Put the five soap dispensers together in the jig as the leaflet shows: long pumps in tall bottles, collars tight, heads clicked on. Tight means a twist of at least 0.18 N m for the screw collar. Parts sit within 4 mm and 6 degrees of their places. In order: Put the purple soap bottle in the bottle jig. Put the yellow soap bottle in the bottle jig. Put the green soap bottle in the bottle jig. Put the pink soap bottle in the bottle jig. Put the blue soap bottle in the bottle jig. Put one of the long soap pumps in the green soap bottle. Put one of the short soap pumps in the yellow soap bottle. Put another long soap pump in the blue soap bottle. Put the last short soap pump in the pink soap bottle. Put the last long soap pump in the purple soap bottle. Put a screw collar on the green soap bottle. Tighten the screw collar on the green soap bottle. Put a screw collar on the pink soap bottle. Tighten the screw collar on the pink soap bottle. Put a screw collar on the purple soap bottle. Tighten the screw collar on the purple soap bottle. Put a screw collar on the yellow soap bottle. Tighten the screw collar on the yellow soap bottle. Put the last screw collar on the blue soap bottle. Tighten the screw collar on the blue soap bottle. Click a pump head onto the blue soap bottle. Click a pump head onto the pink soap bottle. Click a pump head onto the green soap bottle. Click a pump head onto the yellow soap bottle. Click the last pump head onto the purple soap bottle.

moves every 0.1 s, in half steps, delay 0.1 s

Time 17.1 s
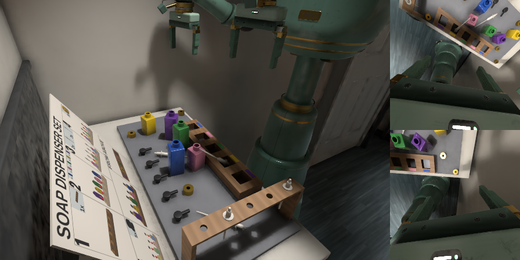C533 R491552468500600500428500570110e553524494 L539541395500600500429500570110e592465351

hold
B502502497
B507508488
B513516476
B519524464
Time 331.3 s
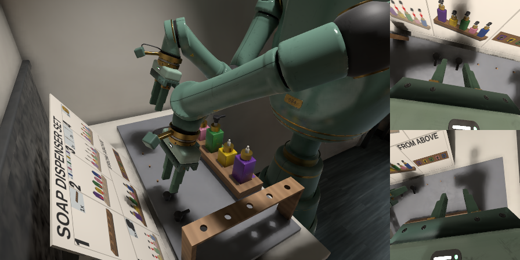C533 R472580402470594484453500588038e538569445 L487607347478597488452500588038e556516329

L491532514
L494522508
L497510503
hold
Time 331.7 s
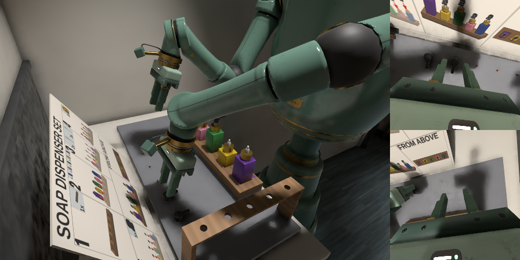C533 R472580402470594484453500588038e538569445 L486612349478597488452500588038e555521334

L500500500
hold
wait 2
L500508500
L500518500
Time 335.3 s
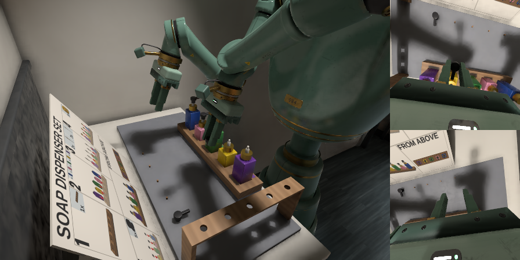C533 R472580402470594484452500588038e538569445 L514588371477596488454500589020e555493325

L550504534
L542510525
L533512517
L524510512
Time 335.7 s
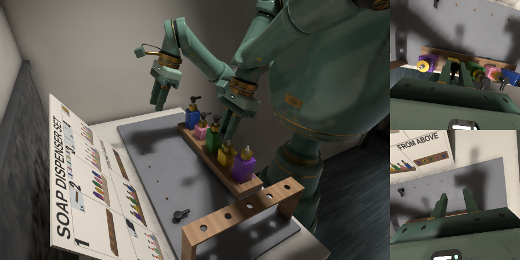C533 R472580402470594484453500588038e538569445 L526589378477597488454500589020e554493329

L512506508
hold
hold
hold
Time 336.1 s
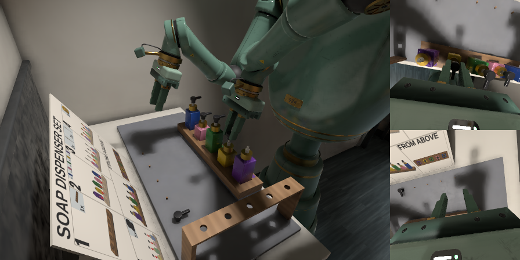C533 R472580402470594484453500588038e538569445 L528590380477597488454500589020e554494330

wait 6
L503502500
L504504498
L503506500
L500506500
L500508500
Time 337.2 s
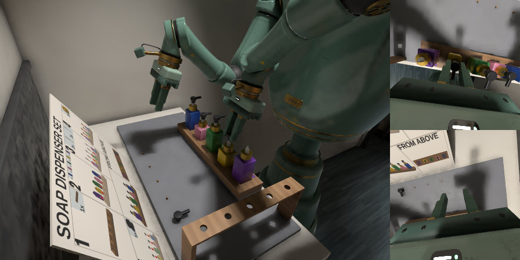C533 R472580402470594484453500588038e538569445 L528591379477597488454500589020e554494330

L503508500e501514496
L503506500
hold
hold
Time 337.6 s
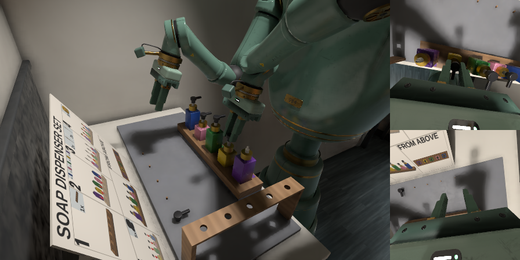C533 R472580402470594484453500588038e538568445 L528592379477596488454500589020e554496329

L500508500
L501512498
L503512500
L501514498
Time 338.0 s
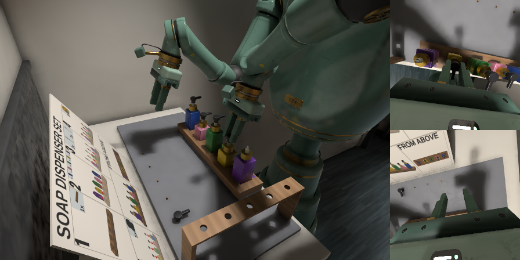C533 R472580402470594484453500588038e538568445 L528593380477596488454500589020e554497329

L501514498
L503512500
L503514500
L501516498
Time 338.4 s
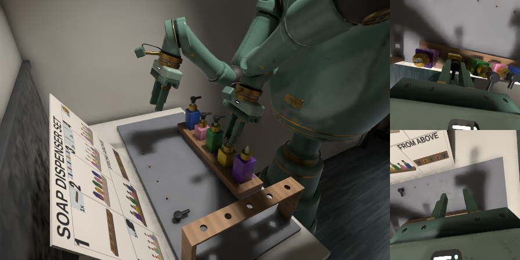C533 R472579402470594484453500588038e538568445 L528593380476596488454500589020e554497330

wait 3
L503510500
L503504500
L501500498
L501496498
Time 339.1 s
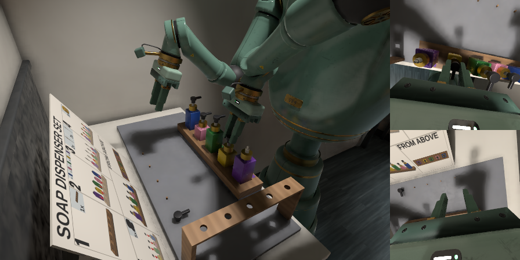C533 R472580402470594484453500588038e538569445 L528593380477596488454500589020e554497330

L500494500
L500492500
hold
hold
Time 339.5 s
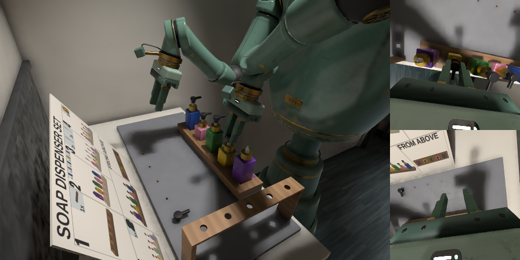C533 R472580402470594484453500588038e538569445 L528592379477597488454500589020e554496329

hold
L502502501
L502504501
L502506501
L500504500
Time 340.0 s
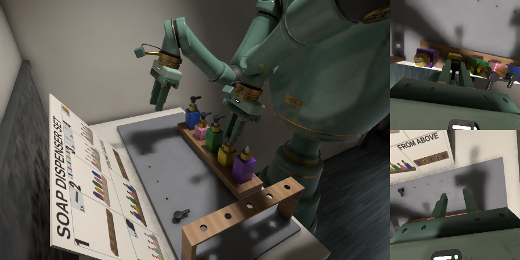C533 R472580402470594484453500588038e538568445 L528593379477597488454500589020e554497330

hold
hold
L500500500500500500518
hold
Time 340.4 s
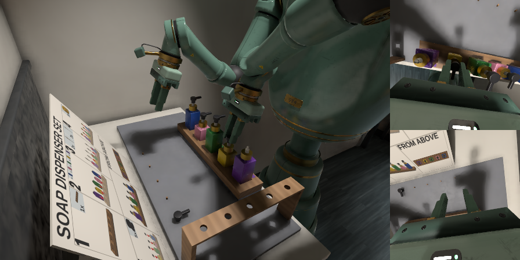C533 R472580402470594484453500588038e538568445 L528593379477597488454500589022e554497330

hold
hold
L502496501
L502492501
L502484501
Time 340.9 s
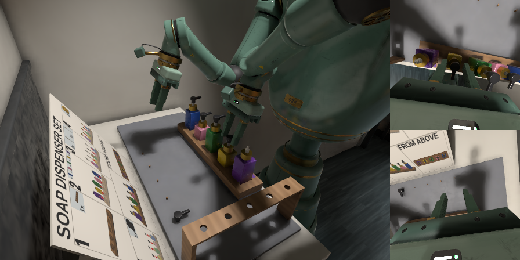C533 R472580402470594484453500588038e538568445 L528593380477597488454500589038e554496330

L500474500
L500466500
L501462498
L503470500
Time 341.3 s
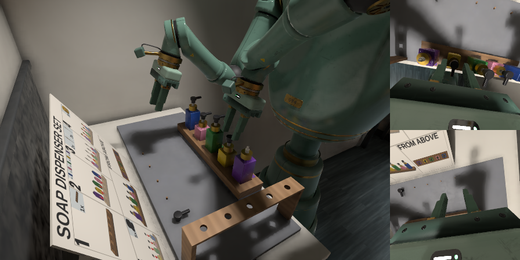C533 R472580402470594484453500588038e538568445 L528587380477597488454500589038e554491328

L502486501
hold
L500500500
hold
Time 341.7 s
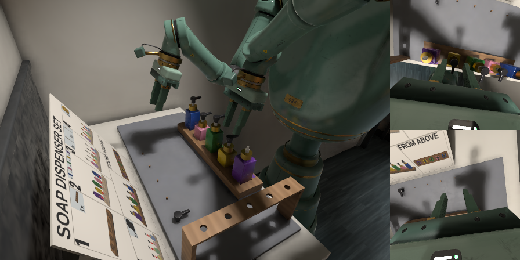C533 R472580402470594484453500588038e538568445 L528584380477597488454500589038e555490328

L498498496
L492498488
L483496477
L473494464
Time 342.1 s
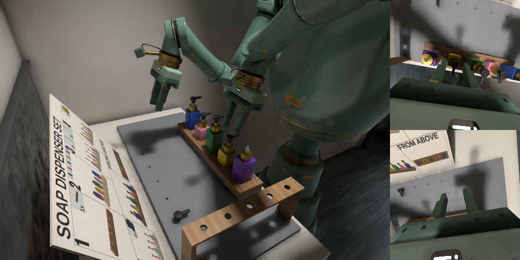C533 R472580402470594484453500588038e538568445 L527584378477597488454500589038e555490328

L463494451500498500500
L454492440
L451500435500498500500
L451514435500498500500
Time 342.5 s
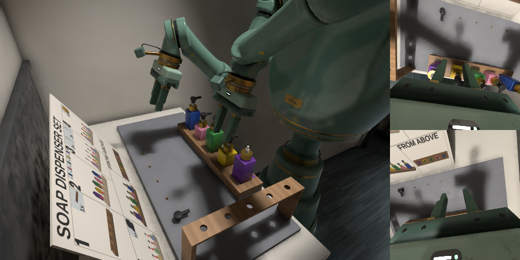C533 R472580402470594484452500588038e538568445 L517583365478597488453500588038e558489320

L453530434
L456540434
L458546435
L458546435
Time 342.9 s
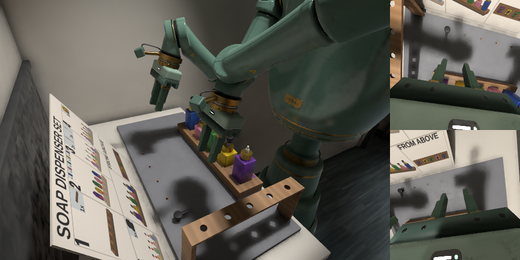C533 R472580402470594484453500588038e538568445 L508591352478597488453501588038e560495316

L456546437
L458544438
L462544446
L468542457
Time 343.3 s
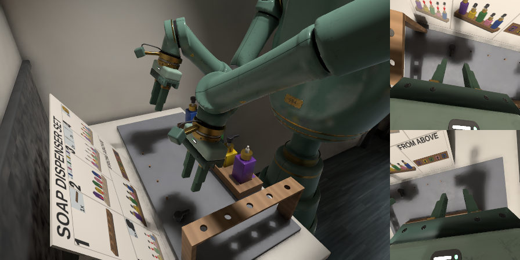C533 R472580402470594484453500588038e538568445 L499601338478597488453501588038e561504315

L476544472
L483546486
L490542494
L491532498
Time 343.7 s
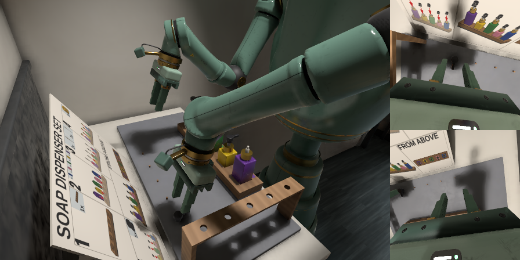C533 R472580402470594484453500588038e538568445 L495609334478597488453501588038e561511317

L496520499
hold
hold
hold
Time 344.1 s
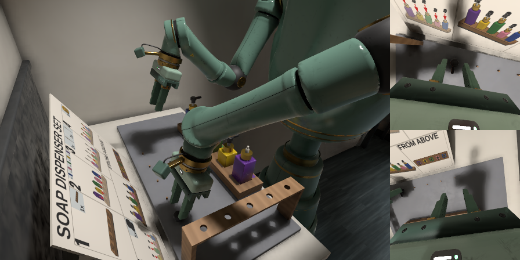C533 R472580402470594484452500588038e538568445 L494613334478597488453500588038e560516319

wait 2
L500508500
L498518499
L497524500
L499526502
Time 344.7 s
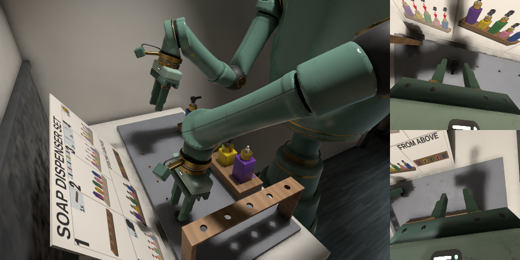C533 R472580402470594484453500588038e538568445 L494615333478597487453500588038e560519321

L500524500
L501520498
L500510500
hold
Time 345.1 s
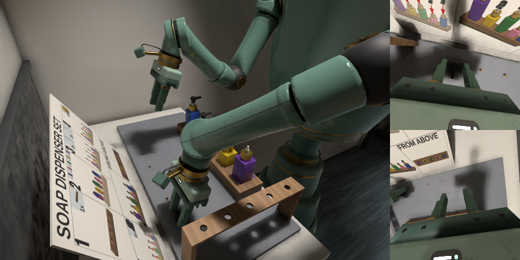C533 R472580402470594484453500588038e538568445 L494620333478597488453500588038e560522323

hold
hold
L502500501500500500462
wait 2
L500498500
hold
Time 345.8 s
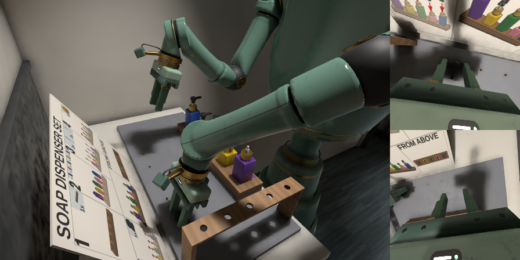C533 R472580402470594484453500588038e538568445 L494620334478597488453500588029e560522323

hold
hold
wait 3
L500490500
L502478501
